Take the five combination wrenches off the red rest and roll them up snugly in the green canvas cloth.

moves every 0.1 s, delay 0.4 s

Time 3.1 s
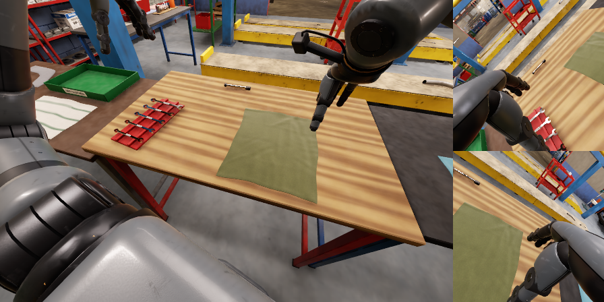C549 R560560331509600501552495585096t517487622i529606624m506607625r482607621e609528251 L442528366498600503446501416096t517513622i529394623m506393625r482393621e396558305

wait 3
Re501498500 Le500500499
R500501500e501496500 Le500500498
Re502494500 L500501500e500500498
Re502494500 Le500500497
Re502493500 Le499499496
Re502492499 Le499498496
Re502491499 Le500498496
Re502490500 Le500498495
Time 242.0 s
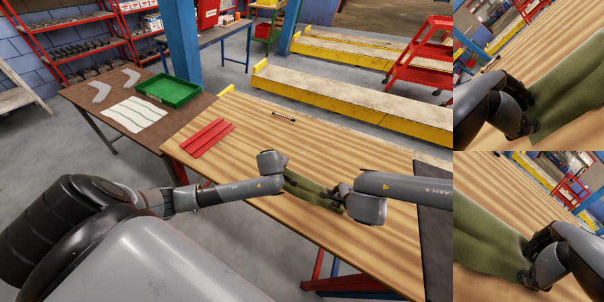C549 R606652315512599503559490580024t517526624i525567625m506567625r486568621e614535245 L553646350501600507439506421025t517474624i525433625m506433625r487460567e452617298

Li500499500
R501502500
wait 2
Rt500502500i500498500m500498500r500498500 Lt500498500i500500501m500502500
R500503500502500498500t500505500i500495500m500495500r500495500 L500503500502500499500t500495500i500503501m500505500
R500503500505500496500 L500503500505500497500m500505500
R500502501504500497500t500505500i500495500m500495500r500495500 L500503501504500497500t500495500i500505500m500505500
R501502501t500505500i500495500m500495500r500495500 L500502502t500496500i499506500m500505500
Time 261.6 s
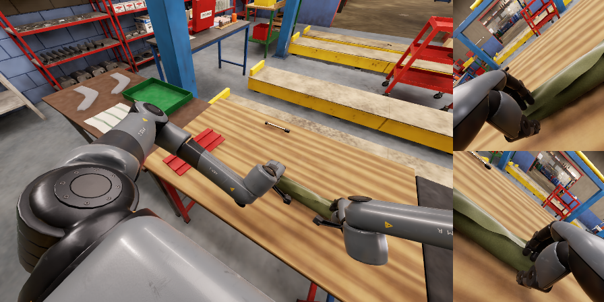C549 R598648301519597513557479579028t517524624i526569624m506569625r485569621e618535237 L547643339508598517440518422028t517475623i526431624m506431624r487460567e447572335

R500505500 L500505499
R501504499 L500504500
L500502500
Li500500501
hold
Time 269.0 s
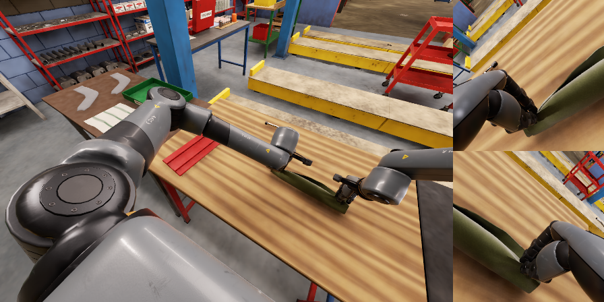C549 R609645317500599486559511580000t516539624i524551625m506553626r487547621e600517255 L559640355488599490441485421000t516463624i524450625m506450625r486457557e461564338

R507505509493500505500 L506505510494500504500
R507505509493500505500e509526498 L506506509494500504500
R506506509494500505500e506526499 L506506508494500505500
R507506509494500505500e502525502 L506506508494500505500e521501495
R507506508494500505500e500525505 L505506508494500505500e522502493
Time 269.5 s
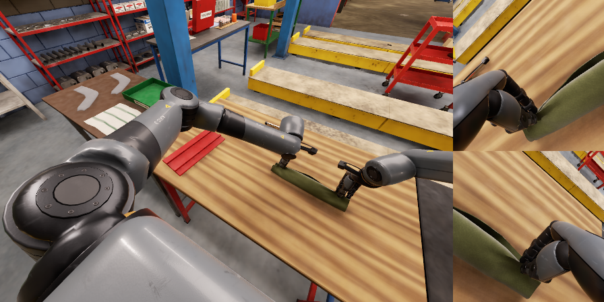C549 R612647321491596474557526578000t516539624i524551625m506553626r487547621e608528251 L562642360479595477443469424000t516463624i524450625m506450625r486457557e469563337

R507505509494500505500e498523507 L506504509494500504500e523503491
R506507507494500504500e496523508 L505507508494500504500
R505506506494500504500 L504506508495500504500
R504504506495500504500 L503504506496500504500
R503503505497500502500 L502502504497500503500
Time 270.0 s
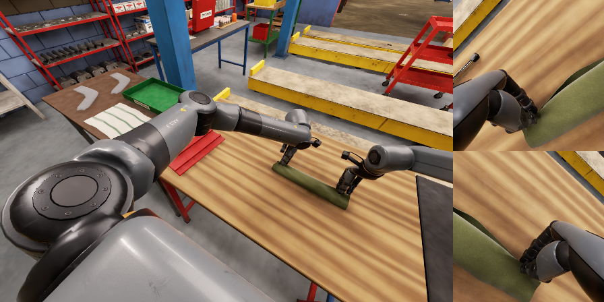C549 R615650325481591462554541574000t516540624i524551625m506553626r487547621e611542252 L565646365470589466446455429000t516463624i524450625m506450624r486457557e481565334

R501502503498500501500 L501501503
L500500502499501500500
R500500500 L500500501
L500500500500500500500
hold
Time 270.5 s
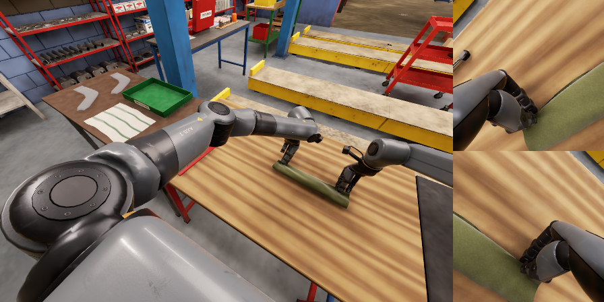C549 R617653328475586454551551569000t516540624i524551625m506553626r487547621e608553256 L567649367465584458450446433000t516463624i524450625m506450624r486457557e492568328

hold
R500498500t505529486i499483492m500490494r500501500 L500499500t505470486i499516493m500513492
R500497500t503514494i500496498m500500498r499508500 L500497500t503484493i500503498m500501497r500501503
R501495500t501492499i501513500m500515500r498518501 L500495500t501506499i501486501m500485500r500503507
R501494501t501480500i502519500m500518499r498519500 L500494501t501517500i502480500m500478500r500501506
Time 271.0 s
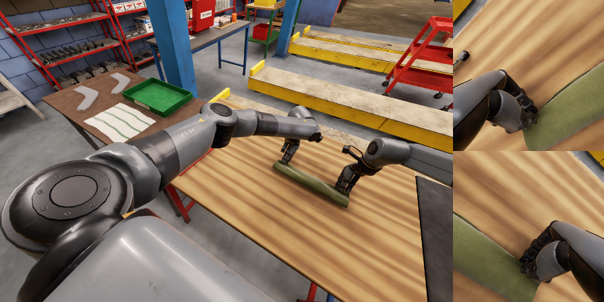C549 R617653328475585454550552569000t516540624i524551625m506553626r487547621e607553257 L568649368465584458449445433000t516463624i524450625m506450624r486457557e494568328

R501493502501500500500t501477501i502519500m500516500 L501493501501500500500t501520501i502479499m500479500r500500506
R500492502502500499500t500486501r499509499 L501493500502500499500t500513500i501487499m500489500r500500504
R501491502503500497500t500496500i500504499m500503500r499506500 L501491501504500498500t500504500i500495500m500497500
R502490502505500496500 L501489501505500496500
R502487501507500495500r500502500 L499487502507500495500
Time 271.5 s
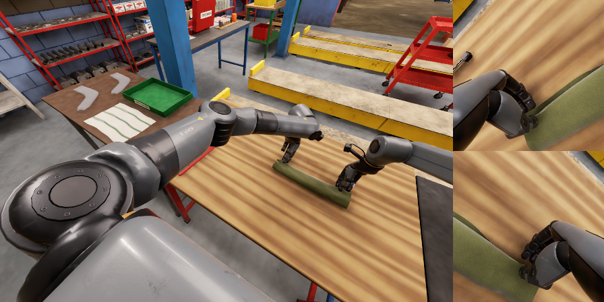C549 R618651328475585454550552569022t517528623i525566625m506568625r486565621e608552256 L568647368465584458449445433022t517472623i525435625m506433624r487459563e493567328

R501484499509500494500 L497486501509500494500
R499482495510500493500 L495483498510500493500e471485513
R498482490511500492500 L492482495510500492500e468484512
R496481485511500492500e507468478 L487481492511500492500e464485511
R495481481511500493500e507472474 L483480490511500492500
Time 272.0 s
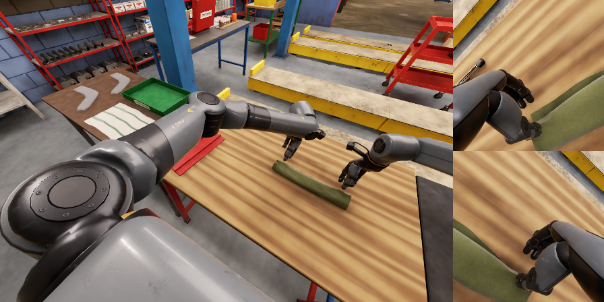C549 R619645330481591463554541574036t517520623i526573624m506573625r485573621e610546253 L568641369470590467446456428037t517480624i526426625m506426624r487460566e486563332

R494481478511500493500e508476471 L481480488510500492500
R494481476510500492500e506478471 L480482487510500492500
R493483476510500493500e505482471 L480484485510500493500
R492486476509500494500e506490470 L481486485509500494500
R493488480507500494500e505493474 L484487487507500495500
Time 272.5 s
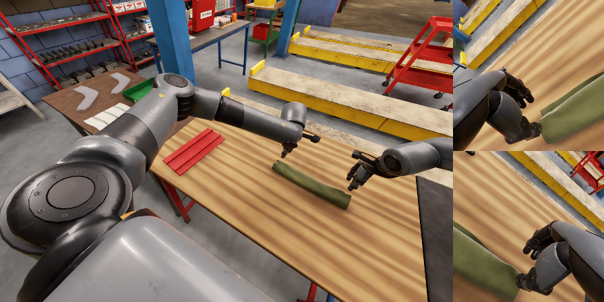C549 R619635324495598483558516580036t517520623i526573624m506573625r485573621e614529242 L562629366484598487441480421037t517480624i526426625m506426624r487460566e468556339

R496491484505500495500 L487490489505500496500
R497494489503500497500 L491494492504500497500
R498496493502500499500 L494497496
R499498497501500499500 L496498498
hold
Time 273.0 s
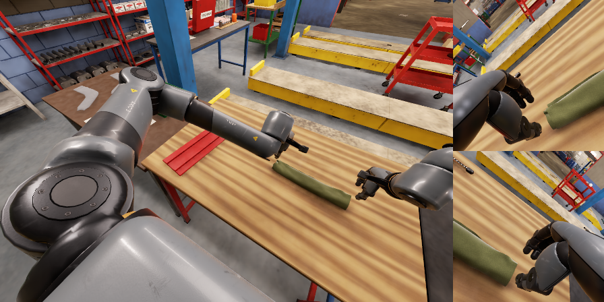C549 R615626313508600501559495581036t517520623i526573624m506573625r485573621e617521227 L552620358497600504440501420037t517480624i526426625m506426624r487460566e451552339

L500500500
hold
Rt500502500i500499500m500497500r500497500 Lt500496500i500503500m500502500
R499502500t500503500m500499500r500496500 L501503499501500499500i500504500m500504500
R497505501501500499500t501512498i500494499m500496499 L502506498t500498500i500501500m500500501
